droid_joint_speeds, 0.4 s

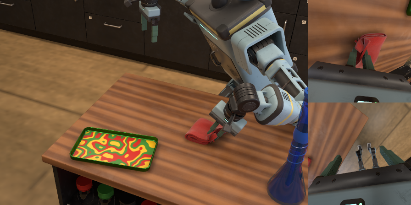R joints 152 7 -88 80 -61 100 -104, 459 20 205, 0 0 -100, 0 -100 0, 110. L joints 9 71 45 110 -82 97 47, 395 497 25, 26 -35 -90, 51 -74 44, 17. Torso joints 343. Camera 965 1403 891, -29 -76 -57, -94 35 1

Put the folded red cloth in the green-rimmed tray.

[0.00, 0.00, 0.00, 0.00, 0.00, 0.00, 0.00, 0.00, 0.06, 0.11, 0.04, -0.02, 0.10, 0.05, 0.08, 0.92, 0.000]
